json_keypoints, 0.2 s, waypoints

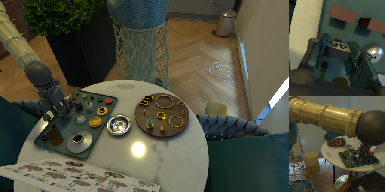R 579 -527 798, 0 0 -100, 48 88 0, 45. Camera 1169 -229 1431, -68 13 -72, 22 98 -3
{"arm": {"points": [578.6, -527.0, 917.9, 563.4, -555.8, 797.8, 594.5, -498.3, 797.9]}}

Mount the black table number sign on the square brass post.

{"arm": {"points": [578.9, -526.7, 919.2, 566.1, -551.1, 799.2, 592.5, -502.3, 799.3]}}
